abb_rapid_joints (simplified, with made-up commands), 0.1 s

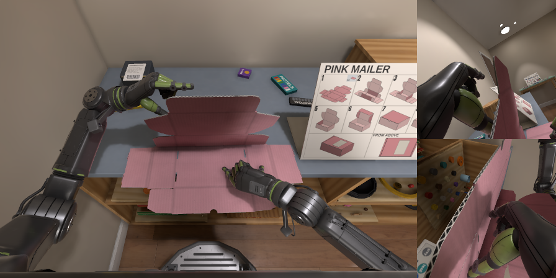R joints -8 43 -33 127 21 -27 -61, 384 -110 11, 85 2 -52, -3 100 1, 73, tips 15 -14 122, 16 105 124, 6 43 74, -10 40 66, -21 39 60. L joints 31 24 -17 85 129 -74 -67, 458 68 225, -9 -91 -40, -9 41 -91, 68, tips 17 9 123, 15 -104 124, 6 -44 74, -10 -40 66, -21 -39 60. Torso joints 352. Base. Head 0 54. Camera 92 0 572, 59 0 -81, 0 -100 0
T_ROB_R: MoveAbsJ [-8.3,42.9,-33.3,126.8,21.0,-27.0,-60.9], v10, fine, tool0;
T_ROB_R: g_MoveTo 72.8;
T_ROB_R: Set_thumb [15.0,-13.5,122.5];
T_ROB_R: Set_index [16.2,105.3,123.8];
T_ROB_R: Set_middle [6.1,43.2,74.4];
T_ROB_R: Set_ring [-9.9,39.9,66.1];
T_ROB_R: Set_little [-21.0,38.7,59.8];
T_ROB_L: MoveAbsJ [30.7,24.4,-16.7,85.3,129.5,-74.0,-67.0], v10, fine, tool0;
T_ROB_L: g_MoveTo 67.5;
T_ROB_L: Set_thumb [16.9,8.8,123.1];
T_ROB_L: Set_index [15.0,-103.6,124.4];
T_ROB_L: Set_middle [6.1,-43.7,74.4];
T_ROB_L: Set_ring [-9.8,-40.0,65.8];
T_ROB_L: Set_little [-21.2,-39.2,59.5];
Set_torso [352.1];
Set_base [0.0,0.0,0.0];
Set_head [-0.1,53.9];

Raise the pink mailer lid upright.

T_ROB_R: MoveAbsJ [-8.0,42.9,-34.3,125.1,21.8,-27.0,-60.9], v150, fine, tool0;
T_ROB_R: g_MoveTo 57.5;
T_ROB_R: Set_thumb [33.1,-1.5,124.5];
T_ROB_R: Set_index [24.2,106.3,123.9];
T_ROB_R: Set_middle [6.1,43.9,74.9];
T_ROB_R: Set_ring [-9.8,39.5,66.8];
T_ROB_R: Set_little [-21.0,38.7,60.2];
T_ROB_L: MoveAbsJ [29.5,26.2,-18.9,89.7,124.5,-73.3,-68.3], v200, fine, tool0;
T_ROB_L: g_MoveTo 64.9;
T_ROB_L: Set_thumb [18.3,6.5,123.5];
T_ROB_L: Set_index [15.1,-105.2,123.8];
T_ROB_L: Set_middle [6.1,-43.7,73.9];
T_ROB_L: Set_ring [-9.9,-40.0,66.2];
T_ROB_L: Set_little [-20.5,-39.3,59.1];
Set_base [-0.1,0.0,0.0];
Set_head [-0.3,53.8];
